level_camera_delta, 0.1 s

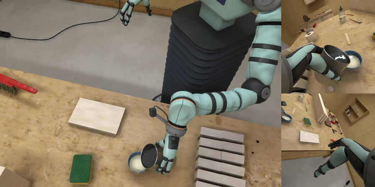R -10 494 661, 0 100 0, -87 0 -50, 81, tips 13 -10 103, 18 89 104, 3 90 105. L 58 730 243, -36 93 -3, -8 0 100, 71, tips 13 5 105, 18 -79 106, 3 -79 106. Camera 806, 0 82 57, 100 0 0

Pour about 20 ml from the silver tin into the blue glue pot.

R500500500500500500500 L500499500500500500485t500476502i500520501m501511499
